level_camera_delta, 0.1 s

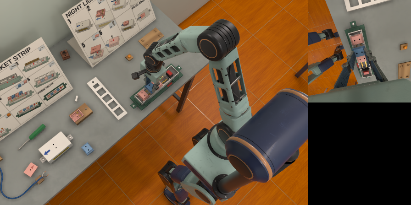R 69 1383 628, 0 100 0, -69 0 73, 33. Base. Camera 1467, 5 93 37, 100 -6 0

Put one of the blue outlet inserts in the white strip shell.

R500508500500500500490 B500500500
